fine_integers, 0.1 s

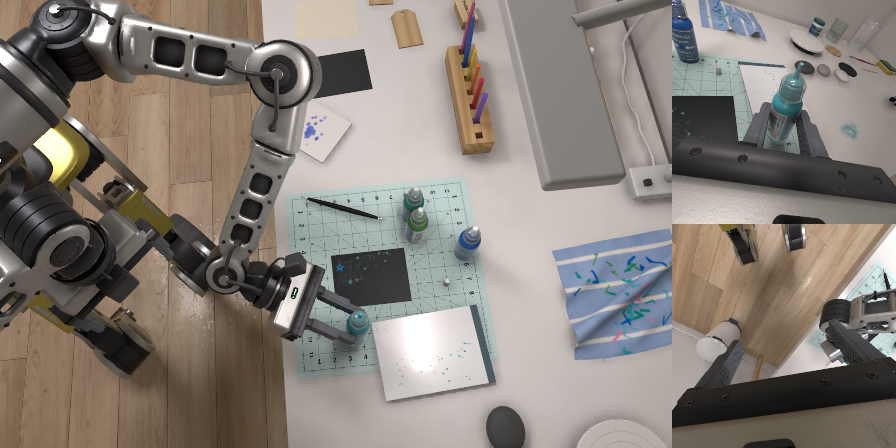R 341 25 283, 0 0 -100, 0 100 0, 110. L 559 189 86, 87 29 -39, 37 -92 14, 34. Camera 680 70 990, -25 24 -94, 77 64 -4
34061,2482,28307,11,-31413,-1,11000,55946,18852,8623,-24720,-5993,-16729,3412

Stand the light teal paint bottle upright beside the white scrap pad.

34034,2470,28330,2,-31416,-8,11000,55907,17647,7409,-24138,-4274,-16782,2946
